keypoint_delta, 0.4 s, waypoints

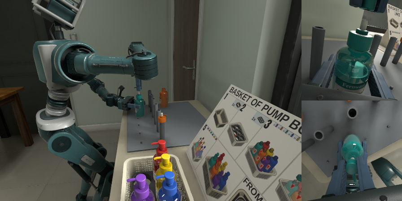R -73 249 905, -1 100 0, -19 0 -98, 19. L -70 346 901, 91 1 -41, -41 0 -91, 52. Base. Camera 1241, -1 34 94, 100 4 0

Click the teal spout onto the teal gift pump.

R496506500498500483505500519 L500500500504500509496500491
